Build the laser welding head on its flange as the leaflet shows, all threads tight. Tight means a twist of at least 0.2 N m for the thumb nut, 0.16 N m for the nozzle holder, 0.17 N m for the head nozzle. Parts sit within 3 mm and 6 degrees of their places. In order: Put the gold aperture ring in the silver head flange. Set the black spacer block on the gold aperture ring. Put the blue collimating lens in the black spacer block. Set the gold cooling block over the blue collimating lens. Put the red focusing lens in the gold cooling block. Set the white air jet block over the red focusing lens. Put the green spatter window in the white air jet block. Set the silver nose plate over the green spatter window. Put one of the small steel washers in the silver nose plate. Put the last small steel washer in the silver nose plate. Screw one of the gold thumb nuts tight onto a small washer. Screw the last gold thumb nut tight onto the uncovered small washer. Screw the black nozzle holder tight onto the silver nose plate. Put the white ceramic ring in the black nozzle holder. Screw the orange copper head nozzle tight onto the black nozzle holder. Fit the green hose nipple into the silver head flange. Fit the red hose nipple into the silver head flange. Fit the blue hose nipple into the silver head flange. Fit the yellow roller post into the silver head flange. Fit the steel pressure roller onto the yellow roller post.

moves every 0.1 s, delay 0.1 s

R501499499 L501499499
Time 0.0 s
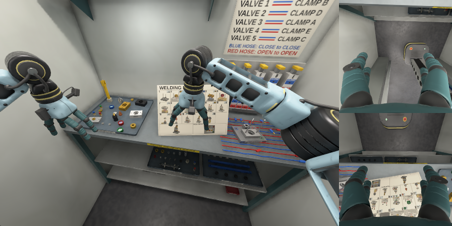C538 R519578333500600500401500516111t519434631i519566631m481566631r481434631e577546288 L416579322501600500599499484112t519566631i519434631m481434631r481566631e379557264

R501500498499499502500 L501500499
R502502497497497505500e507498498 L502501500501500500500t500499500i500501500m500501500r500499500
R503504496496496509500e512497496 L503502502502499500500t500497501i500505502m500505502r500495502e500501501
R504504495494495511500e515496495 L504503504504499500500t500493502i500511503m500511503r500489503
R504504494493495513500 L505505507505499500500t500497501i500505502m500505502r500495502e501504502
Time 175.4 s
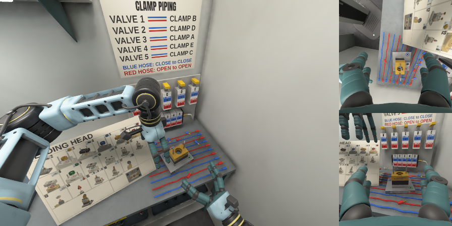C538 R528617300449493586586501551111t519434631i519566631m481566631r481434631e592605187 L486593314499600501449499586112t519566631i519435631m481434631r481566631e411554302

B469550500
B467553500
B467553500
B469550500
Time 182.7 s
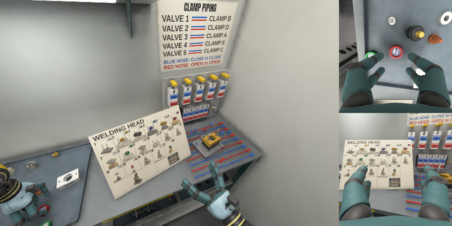C538 R529616301449493586586500551111t519434631i519566631m481566631r481434631e594605188 L377642284499600501449499586049t519533631i519468631m481468631r481532631e381554214

L503514502
L502514501
L502513501
L502512501
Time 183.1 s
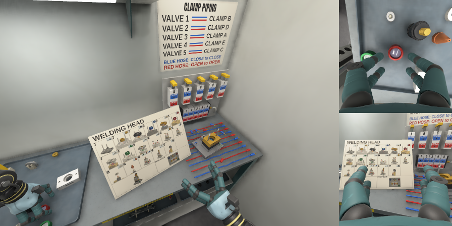C538 R529616301449493586586500551111t519434631i519566631m481566631r481434631e594605188 L378647284499600501449499586049t519533631i519468631m481468631r481532631e380554217

L502510501e498505504
L501508500
L501505500
L501503500
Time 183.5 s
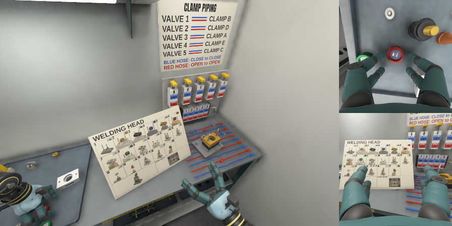C538 R529616301449493586586500551111t519434631i519566631m481566631r481434631e594605188 L378649284499600501449499586049t519533631i519468631m481468631r481532631e379556218

hold
hold
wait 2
L500500499t500496500i500506499m500506499r500494499
Li500505500m500505500r500495500
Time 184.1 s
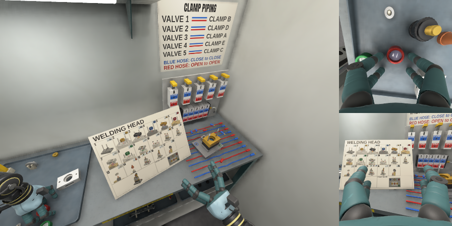C538 R529616301449493586586500551111t519434631i519566631m481566631r481434631e594605188 L378650284499600501449499586045t519531631i519470631m481470631r481530631e379556218

Lt500495500r500495500
L501500500t500495500i500504500m500504500r500496500
Lt500495500i500504500m500504500r500495500
Lt500496500i500504500m500504500
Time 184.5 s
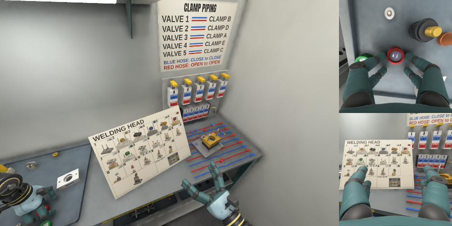C538 R529616301449493586586500551111t519434631i519566631m481566631r481434631e594605188 L378650284499600501449499586035t519526631i519474631m481474631r481526631e379556218

Lt500495500i500504500m500504500r500496500
Lt500501500i500499500m500504500r500496500
Lt500501500m500504500r500496500
Lm500504500r500496500
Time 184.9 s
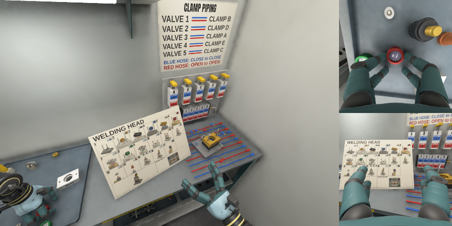C538 R529616301449493586586500551111t519434631i519566631m481566631r481434631e594605188 L378650284499600501449499586035t519525631i519474631m481478631r481521631e379556218

Lm500504500r500496500
Lm500504500r500496500
Lm500504500r500496500
Lm500498500r500496500
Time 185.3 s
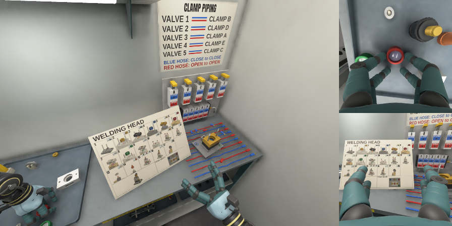C538 R529616301449493586586500551111t519434631i519566631m481566631r481434631e594605188 L378650284499600501449499586035t519525631i519474631m481483631r481517631e379556218

Lr500496500
Lr500496500
Lt500496499i500506499m500506499r500496499
Lt500490497i500515496m500516495r500489495
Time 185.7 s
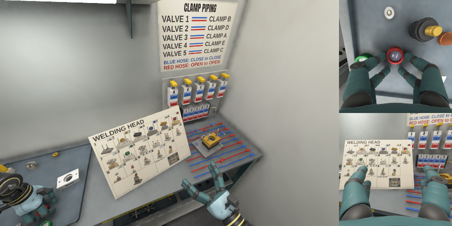C538 R529616301449493586586500551111t519434631i519566631m481566631r481434631e594605188 L378650284499600501449499586032t519524631i519475631m481483630r481512630e379556218

Lt500498500i500501500m500504500r500496500
Lt500501500i500498500m500502501
Lt500502501m500499503r500501503
Lm500502501r500498501
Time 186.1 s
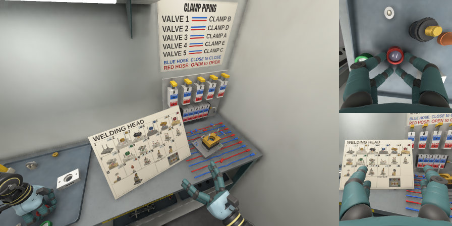C538 R529616301449493586586500551111t519434631i519566631m481566631r481434631e594605188 L378650284499600501449499586035t519525631i519474631m481489631r481508631e379556218

Lm500504500
Lm500505500r500496500
Lm500504500
Lm500504500
Lt500496499i500504499m500504498r500496498
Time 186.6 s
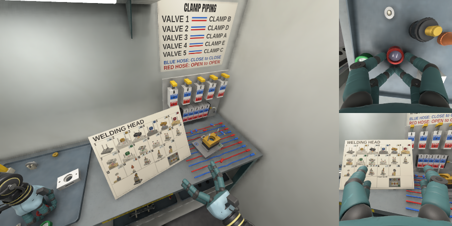C538 R529616301449493586586500551111t519434631i519566631m481566631r481434631e594605188 L378650284499600501449499586035t519525631i519474631m481492631r481506631e379556218

Lt500490497i500513497m500513494r500487493
Lt500495500i500504501m500504500r500498500
Lt500497499i500506499m500507497r500493497
Lt500491498i500515496m500515493r500485493
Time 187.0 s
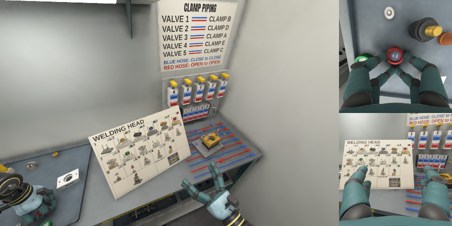C538 R529616301449493586586500551111t519434631i519566631m481566631r481434631e594605188 L378650284499600501449499586032t519523631i519475631m481493632r481506632e379556218

Lt500486494i500523491m500522486r500477486
Lt500486495m500522487
Lt500485495i500523491m500523487r500477486
hold
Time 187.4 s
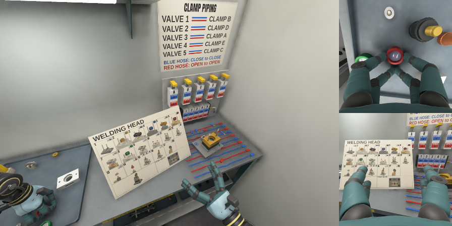C538 R529616301449493586586500551111t519434631i519566631m481566631r481434631e594605188 L378650284499600501449499586029t519522630i519476631m481494631r481504631e379556218

L501495500
L501489499
L500480499
L500471499
L501462499e507495485
